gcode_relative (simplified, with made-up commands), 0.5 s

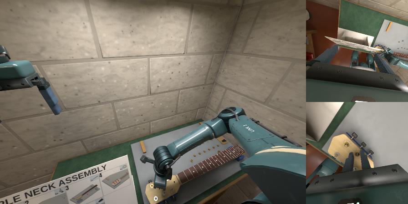R 296 -144 67, 0 2 -100, 84 -54 -1, 21. L 414 184 488, 0 0 -100, 0 -100 0, 110. Base. Head -22 32. Camera 112 -33 650, 79 -32 -53, -37 -93 0

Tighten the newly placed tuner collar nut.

T1 G91 G1 X0.6 Y0.7 Z0.2 A-0.2 B0.6 C-50.1 S7.5
